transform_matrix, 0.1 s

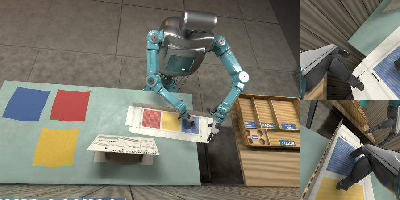R 549 76 815, 7 -1 -100, 43 90 2, 96, tips 15 -11 122, 21 106 124, 4 106 125. L 657 223 898, 9 -2 -100, -98 18 -9, 96, tips 15 12 123, 21 -106 124, 4 -107 125. Base. Camera 960 -376 2076, -42 11 -90, 0 99 13
right matrix: -0.901 0.428 0.072 0.549 0.428 0.904 -0.007 0.076 -0.068 0.024 -0.997 0.815; gripper: 0.096; thumb: 0.015 -0.011 0.122; index: 0.021 0.106 0.124; middle: 0.004 0.106 0.125
left matrix: -0.179 -0.980 0.087 0.657 -0.984 0.178 -0.017 0.223 0.001 -0.089 -0.996 0.898; gripper: 0.096; thumb: 0.015 0.012 0.123; index: 0.021 -0.106 0.124; middle: 0.004 -0.107 0.125
base: 0.000 0.000 0.000

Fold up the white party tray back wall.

right matrix: -0.903 0.427 0.040 0.543 0.426 0.904 -0.036 0.073 -0.052 -0.016 -0.999 0.796; gripper: 0.087; thumb: 0.020 -0.007 0.123; middle: 0.006 0.104 0.126
left matrix: -0.180 -0.980 0.086 0.658 -0.984 0.179 -0.018 0.223 0.003 -0.087 -0.996 0.897
